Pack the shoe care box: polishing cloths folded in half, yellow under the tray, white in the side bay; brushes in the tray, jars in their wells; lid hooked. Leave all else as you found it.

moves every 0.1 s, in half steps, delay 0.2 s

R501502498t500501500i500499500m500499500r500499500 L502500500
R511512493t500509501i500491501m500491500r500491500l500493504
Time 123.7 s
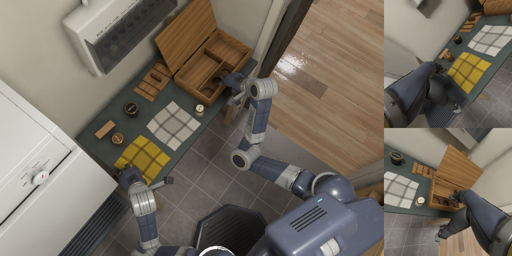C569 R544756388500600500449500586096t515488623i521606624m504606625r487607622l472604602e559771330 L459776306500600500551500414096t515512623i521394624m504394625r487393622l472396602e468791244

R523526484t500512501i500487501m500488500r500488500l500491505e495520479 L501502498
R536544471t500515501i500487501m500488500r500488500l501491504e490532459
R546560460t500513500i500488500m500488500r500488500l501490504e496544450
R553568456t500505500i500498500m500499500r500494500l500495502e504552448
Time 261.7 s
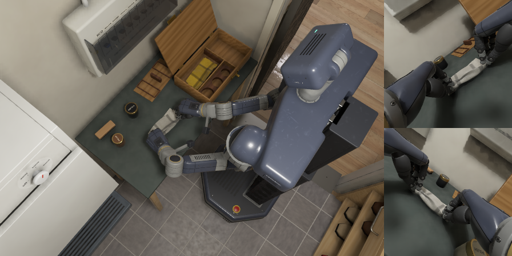C569 R496809385461592503415463537000t513540626i521551626m504551626r488547622l472549609e608796403 L474809362490592538558536427000t514462625i523450626m504450626r487453621l473451609e564793334

R505506497
hold
hold
hold
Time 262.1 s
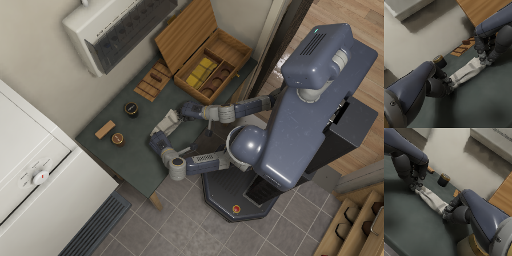C569 R497810384461592503415462537000t513540626i521551626m504551626r488547622l472549609e609797403 L476810360490592539557537427000t514462625i523450626m504450626r487453621l473451609e565793336

Rt504523491i499491496m500495497r500502500l500501500 Lt502487496i498507498m500503498r500498501l500499500
Rt503510496i499500499m500502499r499508500l498507501 Lt501496498i498498500m500496499r500492501l499493501
Rt502495498i499506499m500510499r500512500l499516501 Lt501505499i499488501m500488500r499485501l499487501
Rt502490499i499510499m500512500r500514500l501511500 Lt501509499i499486500m500487500r500488500l500486500
Rt502488499i500513499m500511501r500511500l501508499 Li499486500m500490500r501492499
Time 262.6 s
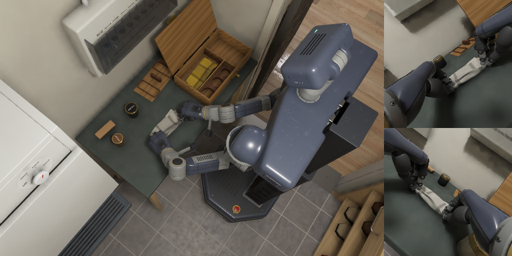C569 R497810384461592503415462536000t513539625i521551626m504553625r487552622l471554610e609797403 L476810360490592539557537427000t514462625i521449626m504447626r487448622l472447610e565793336

Rt500492500i501511500m500505501r500506500l501505499 L502502500i500493499m500496499r501495499l501494499
Rt500498500i501505501m500501500 Li500498500
hold
Ri500499500 Li500501500
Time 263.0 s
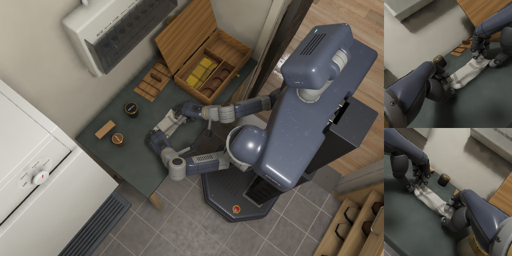C569 R497810384461592503415462536021t515529624i521565625m504565625r487565622l473566609e609797403 L476810360490592539557537427021t515471624i521435626m504436625r488436621l473433609e565793336

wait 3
R507500494 L505502495
R512500491500500498500 L510500491498500499500
R516498488499500494500 L516498488495500497500
R517496486496500493500 L519496485493500496500
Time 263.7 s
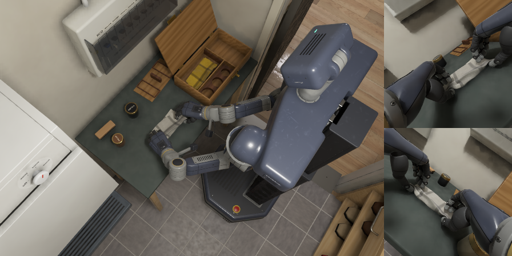C569 R498810383461592503415463537020t515529624i521564625m504565625r487565622l473567609e610797403 L477810359490592538558536427021t515471624i521436626m504436625r488435621l473433609e565792337

R519492485496500491500 L521494485492500494500
R517490486495500489500 L520490487490500492500
R510486491495500487500 L510486491490500492500
R505484497495500487500 L503482497490502492500
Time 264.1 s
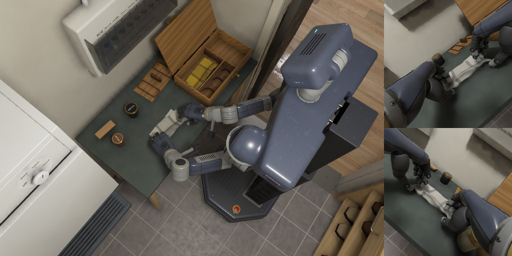C569 R502808380467595500412470538020t515529624i521564625m504565625r487565622l473567609e608797403 L481808356494594532559529425021t515471624i521436626m504436625r488435621l473433609e566792337

R500480500495500489500 L500480502490502492500
R498478500496500491500 L500478502492500492500
R500482502498500490500 L500482500492498494500
R500488500498500492500 L502488501495500497500
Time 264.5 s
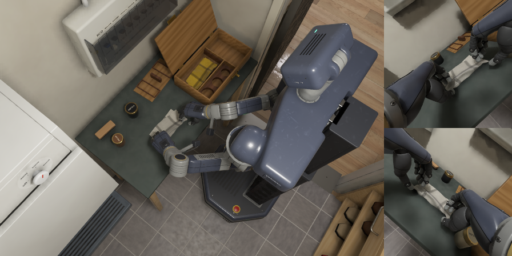C569 R503804379475597497410478538020t515529624i521564625m504565625r487565622l473567609e604796402 L481805356499597526560521423021t515471624i521436626m504436625r488435621l473433609e563794332

R500494500 L502494501
hold
L500500500500500500500
hold
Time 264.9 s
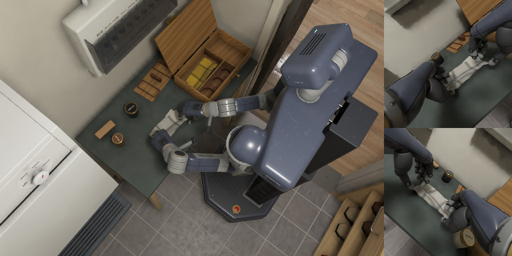C569 R503802379479598496410482539020t515529624i521564625m504565625r487565622l473567609e599796401 L481802356502597523561518422021t515471624i521436626m504436625r488435621l473433609e559795328

hold
R498500499500492500500t500496500i500505500m500504500r500505500l500505500 L494496491498502500500
R491496498500484498500t500489500i500511500m500511500r500511500l500511500 L485488481498504500500
R485492497500476498500 L477482473496506501500
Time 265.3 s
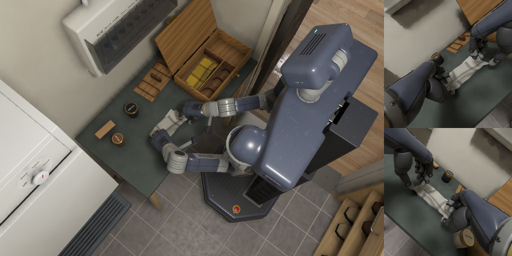C569 R503802379479598496409482538020t515529624i521564625m504565625r487565622l473567609e599796401 L481802356502597523560517422021t515471624i521436626m504436625r488435621l473433609e559795327

R481492496501472498500 L469478466496508501500
R481492496501470498500 L467478467496508501500
R480494494501468496500 L470482468497508503500
R478496493501468496500 L472486470497508503500
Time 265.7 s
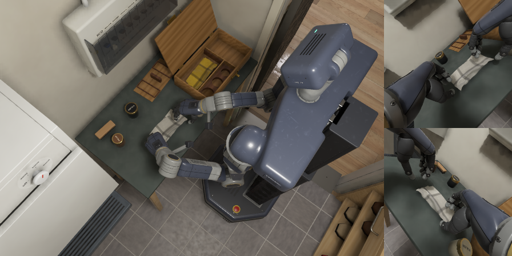C569 R499800378483598492403484518041t515519624i521575625m504575625r487576622l473578609e596795401 L474797349502598520556515418021t515471624i521436626m504436625r488435621l473433609e546796313

R476500493499470496500 L472488470497506503500e462490454
R475502492501470496500 L475490471497504503500
R475502490501470498500e466490496 L475492471497504503500
R474502488501470498500 L475494475499506502500
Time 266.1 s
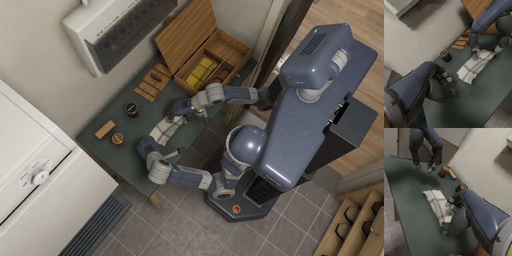C569 R493799377489599490401488494042t515518624i521575625m504576625r487576622l473578609e589793402 L468794342501599517551514415021t515471624i521436626m504436625r488435621l473433609e537794304

R474504486501470496500 L475494475499504502500
R472504486503470495500 L476494477499504502500
R472504486503470495500 L478496478499504504500
R474504486501468496500 L481496480499504504500
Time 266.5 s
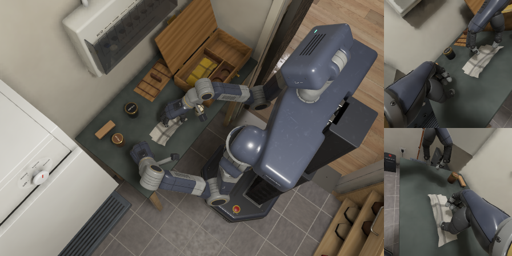C569 R488800374494599489404491474042t515518624i521575625m504576625r487576622l473578609e583791402 L463792337500599516549514414021t515471624i521436626m504436625r488435621l473433609e533793299

R476504487501468498500 L483496479499504502500
R477506489501470498500 L486494483499504502500
R479510489501470498500 L486496485499504504500
R481514488504470499500 L488498486499504504500
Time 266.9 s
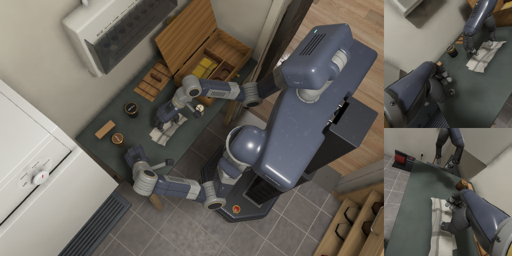C569 R482801371500600490414495449042t515518624i521575625m504576625r487576622l473578609e571785403 L458791332498599515545514412021t515471624i521436626m504436625r488435621l473433609e528790295

R483520488504470499500 L491496488497504505500
R485522489504472499500 L491496490497504505500
R486522491502474500500 L494498493
R490518492502480500500 L497498495499502502500
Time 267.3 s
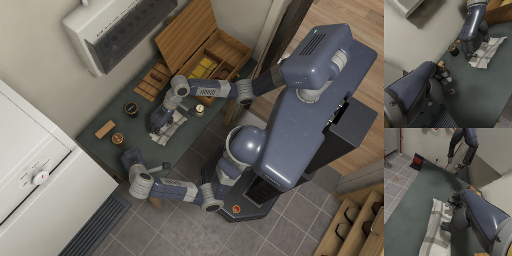C569 R477805369503600494427498431042t515518624i521575625m504576625r487576622l473578609e564780404 L455790330496599513542514410021t515471624i521436626m504436625r488435621l473433609e525788293

R495514495502486500500 L499500496499502502500
hold
hold
hold
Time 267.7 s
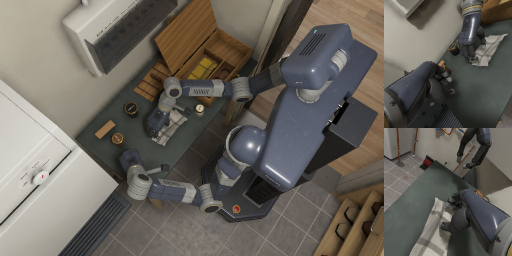C569 R475808367505600495436500423042t515518624i521575625m504576625r487576622l473578609e560777404 L454790329495599513540514410021t515471624i521436626m504436625r488435621l473433609e525788292

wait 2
R502504501
R502508501
R502514501
R502516501
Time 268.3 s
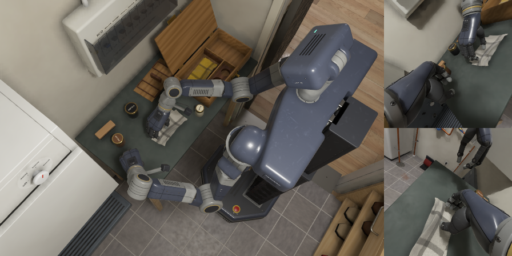C569 R476808368505600495436499424042t515518624i521575625m504576625r487576622l473578609e561777404 L454790329495599513540514410021t515471624i521436626m504436625r488435621l473433609e525788292

R502516501
R502516501
R502514501
R502508501
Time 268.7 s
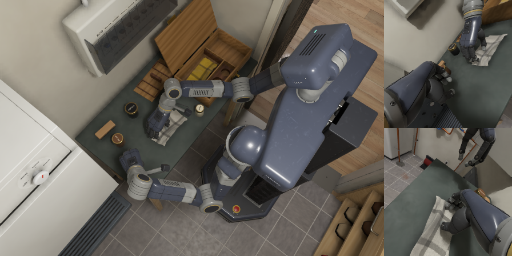C569 R476811368505600495435499424042t515518624i521575625m504576625r487576622l473578609e561778404 L454790329495599513540514410021t515471624i521436626m504436625r488435621l473433609e525788292

R502504500
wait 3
Rt500505500i500495500m500495500r500495500l500495500
hold
Rt500505500i500495500r500495500l500495500
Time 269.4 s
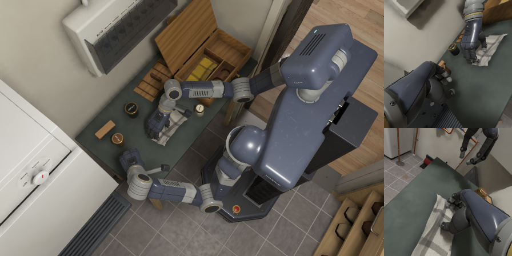C569 R475812368504600495435499424042t515518624i521575625m504575625r487576622l473578609e562778404 L454790329495599513540514410021t515471624i521436626m504436625r488435621l473433609e525788292

Rt500504500i500495500m500495500r500494500l500495500
Rt500504500r500494500l500495500
Rt500504500i500495500m500495500r500494500l500495500
Rt500504500i500495500m500495500r500494500l500495500
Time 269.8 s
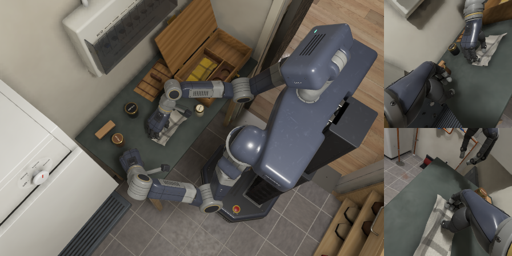C569 R475812368504600495435499424029t515524624i521568625m504569625r487568622l473570609e562778404 L454790329495599513540514410021t515471624i521436626m504436625r488435621l473433609e525788292

Rt500505500i500495500r500494500l500495500
Rt500505500i500495500m500495500r500494500l500495500
Rt500505500i500495500m500496500r500494500l500495500
Rt500505500i500495500m500495500r500494500l500495500
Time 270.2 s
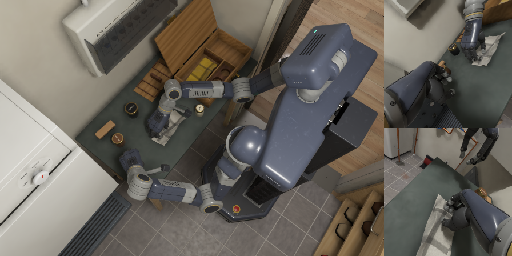C569 R475812368505600495435499424019t515529625i521562625m504565625r487560622l473564609e562778404 L454790329495599513540514410021t515471624i521436626m504436625r488435621l473433609e525788292

Rt500505500i500495500m500496500r500494500l500495500
Rt499506500i500495500m500496500r500494500l500495500
Rt499506500i500494500m500496501r500494499l500495500
Rt500506499i500494499m500496500l500495500
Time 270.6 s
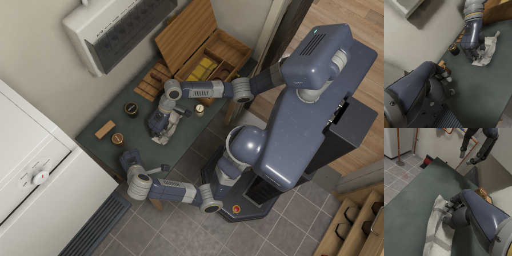C569 R475812368505600495435499424008t515535625i521556626m504559625r487552622l472557609e562778404 L454790329495599513540514410021t515471624i521436626m504436625r488435621l473433609e525788292

Rt500507500i500493499m500495500r500497500l500494500
Rt500507500m500494500
Rt500508499m500495500
Rt500503498i499498499m500494499
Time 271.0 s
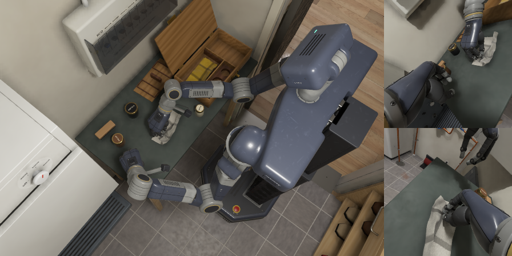C569 R475812368505600495435499424000t515538625i522552626m504555625r487548621l472551610e562778404 L454790329495599513540514410021t515471624i521436626m504436625r488435621l473433609e525788292

Rt501506498i499497499m500498499
Rt501504499i499499500m500501500r500503500l499502500
R505504503t501493500i500510501m500512500r499511501l498510501
R505504505t501481500i500519501m500522501r499523502l498523501
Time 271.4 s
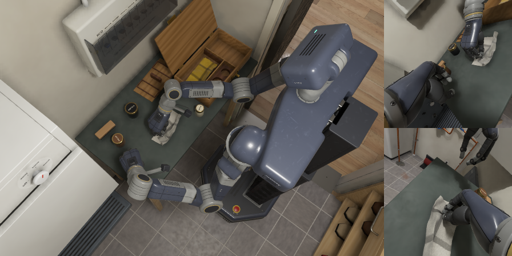C569 R475812368505600495435499424000t514539626i522552626m504552626r487547622l472549609e562778404 L454790329495599513540514410021t515471624i521436626m504436625r488435621l473433609e525788292

Rt500477499i499521500m500518500r500522500l500524500
R505504503t500480498i499520498m501518499
R505504503t500486497i500516496m501514499r501509498l501510499
Rt500496499i500511496m501512499r501507499l501505499
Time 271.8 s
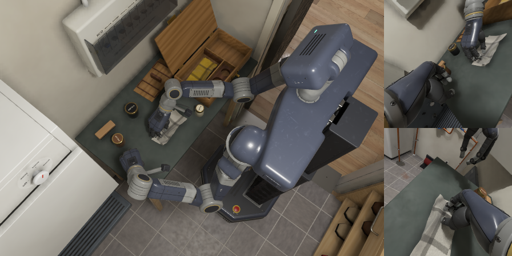C569 R476812369505600495435499424028t515524626i521566627m504568625r486567623l470570611e562778404 L454790329495599513540514410021t515471624i521436626m504436625r488435621l473433609e525788292

R503502503t500501500i500505498m500507500
Rt500507501i500498501m499501501r500498500l501497500
R502500501t501513500i500491502m499495501
Rt501520497i500487500m500492500
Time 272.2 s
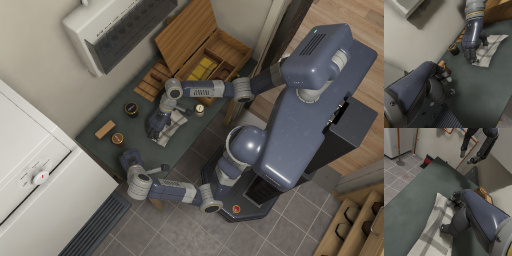C569 R476813369505600495435499424052t515515624i521582623m505582624r488578621l472579609e563779404 L454790329495599513540514410021t515471624i521436626m504436625r488435621l473433609e525788292

Rt501519496i500488499m500492499
Rt500509498m500493500r500496500l500496500
Rt500500501i500497500r500494500l500494500
Rt499495502i500500501m500497501r500494500l500494500
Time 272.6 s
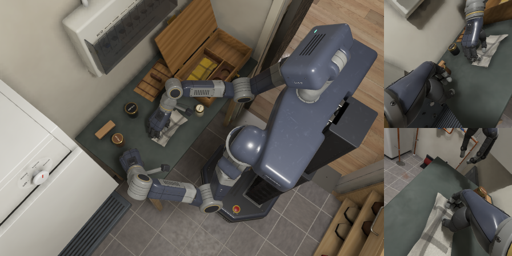C569 R476813369505600495435499424021t516536621i521568624m504574624r487574621l473576609e563779404 L454790329495599513540514410021t515471624i521436626m504436625r488435621l473433609e525788292

Rt499495502m500498500r500496500l500495500
Rt499496501m500498500r500497500
R502498500t500496501r500497500l500498500
R502492500500500502500l500498500
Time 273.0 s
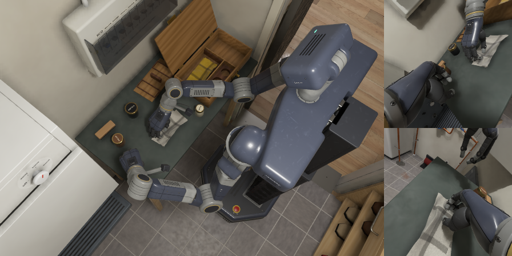C569 R476812369505600495435499424023t515531623i521568625m504571625r487567621l473568609e563779404 L454790329495599513540514410021t515471624i521436626m504436625r488435621l473433609e525788292

R504486499503500505500
R504484499503500505500t500492501i500505501m500503501r500508500l500508500
R503488497503500503500t500488501i500510501m500507501r500513500l500512500
Rr500510500l500511500
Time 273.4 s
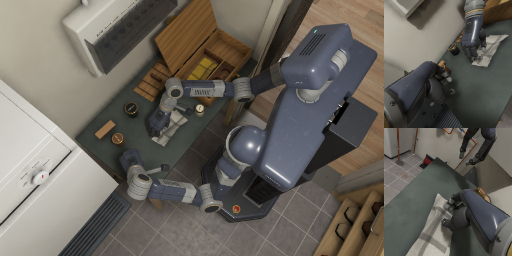C569 R477810369502600497435499424026t515528624i521568625m504570625r487565621l473567610e563779404 L454790329495599513540514410021t515471624i521436626m504436625r488435621l473433609e525788292

R502500500m500504500r500506500
hold
hold
R497500497t500497500i500502500m500502500r500503500l500503500
